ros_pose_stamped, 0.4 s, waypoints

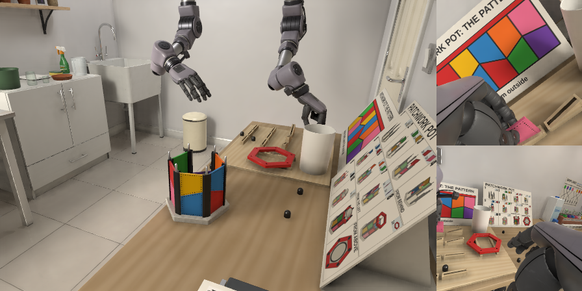R 349 12 182, -16 43 -89, 63 73 24, 96, tips 15 -12 123, 26 105 124, 5 106 125, -16 106 122, -40 102 103. L 219 411 71, 0 0 -100, 0 -100 0, 0, tips 15 -38 124, 21 -53 125, 5 -52 125, -11 -40 58, -27 -38 54. Base. Camera 1279 475 426, -85 -35 -39, -39 92 2
right_pose: {position: {x: 0.3494, y: 0.0122, z: 0.1825}, orientation: {x: -0.315, y: -0.918, z: -0.184, w: 0.153}}
right_gripper: {position: 0.0960}
right_thumb: {thumb_x: 0.0151, thumb_y: -0.0120, thumb_z: 0.1231}
right_index: {index_x: 0.0259, index_y: 0.1055, index_z: 0.1244}
right_middle: {middle_x: 0.0050, middle_y: 0.1062, middle_z: 0.1253}
right_ring: {ring_x: -0.0161, ring_y: 0.1062, ring_z: 0.1217}
right_little: {little_x: -0.0397, little_y: 0.1020, little_z: 0.1032}
left_pose: {position: {x: 0.2189, y: 0.4111, z: 0.0713}, orientation: {x: 1.000, y: 0.000, z: -0.001, w: 0.001}}
left_gripper: {position: 0.0000}
left_thumb: {thumb_x: 0.0148, thumb_y: -0.0384, thumb_z: 0.1235}
left_index: {index_x: 0.0209, index_y: -0.0528, index_z: 0.1248}
left_middle: {middle_x: 0.0050, middle_y: -0.0525, middle_z: 0.1249}
left_ring: {ring_x: -0.0115, ring_y: -0.0402, ring_z: 0.0583}
left_little: {little_x: -0.0271, little_y: -0.0376, little_z: 0.0540}
base: {forward: 0.0000, left: 0.0000, turn_left: 0.000}

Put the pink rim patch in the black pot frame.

right_pose: {position: {x: 0.3496, y: 0.0125, z: 0.1827}, orientation: {x: -0.315, y: -0.919, z: -0.182, w: 0.153}}
right_thumb: {thumb_x: 0.0150, thumb_y: -0.0119, thumb_z: 0.1231}
right_index: {index_x: 0.0259, index_y: 0.1054, index_z: 0.1244}
right_ring: {ring_x: -0.0161, ring_y: 0.1062, ring_z: 0.1218}
left_pose: {position: {x: 0.2192, y: 0.4101, z: 0.0901}, orientation: {x: 1.000, y: -0.004, z: 0.000, w: 0.001}}
left_thumb: {thumb_x: 0.0168, thumb_y: -0.0533, thumb_z: 0.1179}
left_index: {index_x: 0.0200, index_y: -0.0463, index_z: 0.1223}
left_middle: {middle_x: 0.0050, middle_y: -0.0458, middle_z: 0.1217}
left_ring: {ring_x: -0.0114, ring_y: -0.0409, ring_z: 0.0569}
left_little: {little_x: -0.0273, little_y: -0.0391, little_z: 0.0512}
base: {forward: -0.0004, left: 0.0001, turn_left: 0.000}
